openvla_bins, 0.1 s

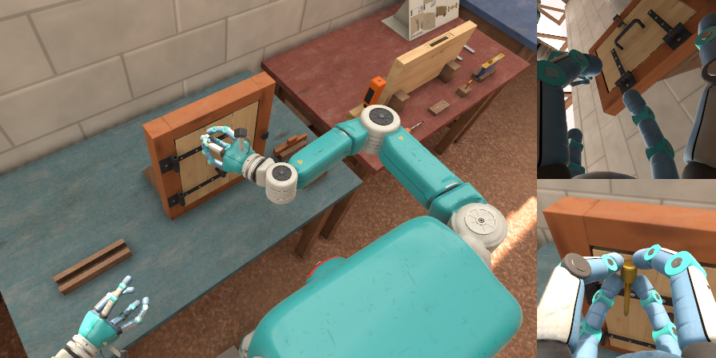R -142 -93 870, -79 -48 38, 43 0 90, 14, tips 0 -13 123, 16 0 123, 0 15 123, -13 0 122. L -311 261 842, 51 -63 58, -15 60 78, 126, tips 0 74 123, 35 0 123, 0 -75 123, -5 0 122. Camera 1078, 11 -55 -83

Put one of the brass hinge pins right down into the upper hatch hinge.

117 128 124 128 128 128 0 128 128 128 127 128 128 128 128 128 128 128 128 128 128 128 128 128 128 255 128 128 128 128 128 128 128 128 128 128 128 128
